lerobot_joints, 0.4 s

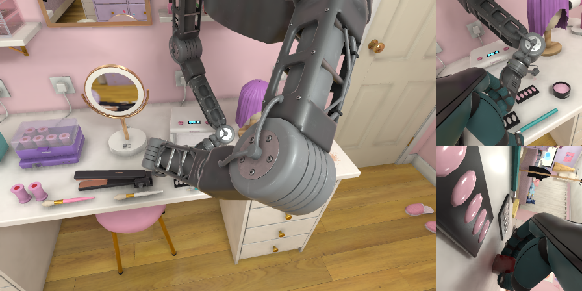R joints 2 16 -96 69 -71 -81 54, 218 -75 25, 70 -56 -44, 63 78 1, 25, tips 14 25 124, 24 64 125, 6 66 125, -10 43 56. L joints 51 36 -108 100 96 -46 -60, 208 64 130, -28 11 -95, 43 90 -2, 47, tips 15 -16 124, 24 -78 125, 7 -78 125, -10 -40 66. Torso joints 650. Base. Camera 438 561 730, -40 -63 -66, -86 51 4
{"right_j1.pos": 1.9, "right_j2.pos": 16.3, "right_j3.pos": -96.2, "right_j4.pos": 68.7, "right_j5.pos": -70.7, "right_j6.pos": -81.1, "right_j7.pos": 54.0, "right_grip.pos": 26, "right_thumb_x.pos": 14.2, "right_thumb_y.pos": 25.3, "right_thumb_z.pos": 124.3, "right_index_x.pos": 23.6, "right_index_y.pos": 64.1, "right_index_z.pos": 125.2, "right_middle_x.pos": 6.3, "right_middle_y.pos": 66.2, "right_middle_z.pos": 124.7, "right_ring_x.pos": -9.9, "right_ring_y.pos": 43.5, "right_ring_z.pos": 55.6, "left_j1.pos": 51.5, "left_j2.pos": 36.4, "left_j3.pos": -108.0, "left_j4.pos": 100.0, "left_j5.pos": 96.3, "left_j6.pos": -45.9, "left_j7.pos": -60.5, "left_grip.pos": 49, "left_thumb_x.pos": 14.9, "left_thumb_y.pos": -16.1, "left_thumb_z.pos": 124.0, "left_index_x.pos": 23.9, "left_index_y.pos": -77.9, "left_index_z.pos": 125.5, "left_middle_x.pos": 6.7, "left_middle_y.pos": -78.1, "left_middle_z.pos": 125.2, "left_ring_x.pos": -10.1, "left_ring_y.pos": -40.2, "left_ring_z.pos": 65.6, "t1.pos": 650.2, "forward.pos": 0.0, "left.pos": 0.0, "turn_left.pos": 0.0}

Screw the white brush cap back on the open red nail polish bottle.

{"right_j1.pos": 1.8, "right_j2.pos": 16.0, "right_j3.pos": -96.2, "right_j4.pos": 68.1, "right_j5.pos": -70.7, "right_j6.pos": -81.0, "right_j7.pos": 54.3, "right_grip.pos": 31, "right_thumb_x.pos": 14.2, "right_thumb_y.pos": 21.8, "right_thumb_z.pos": 124.3, "right_index_x.pos": 23.4, "right_index_y.pos": 67.3, "right_index_z.pos": 125.3, "right_middle_x.pos": 6.4, "right_middle_y.pos": 69.4, "right_middle_z.pos": 125.0, "right_ring_x.pos": -9.9, "right_ring_y.pos": 43.5, "right_ring_z.pos": 55.7, "left_j1.pos": 50.5, "left_j2.pos": 40.8, "left_j3.pos": -106.6, "left_j4.pos": 98.7, "left_j5.pos": 101.1, "left_j6.pos": -49.1, "left_j7.pos": -62.5, "left_grip.pos": 54, "left_thumb_x.pos": 15.1, "left_thumb_y.pos": -14.4, "left_thumb_z.pos": 124.0, "left_index_x.pos": 23.9, "left_index_y.pos": -79.9, "left_index_z.pos": 125.5, "left_middle_x.pos": 6.7, "left_middle_y.pos": -80.7, "left_middle_z.pos": 125.1, "left_ring_x.pos": -10.1, "left_ring_y.pos": -40.2, "left_ring_z.pos": 66.3, "t1.pos": 650.2, "forward.pos": -0.2, "left.pos": 0.1, "turn_left.pos": 0.0}
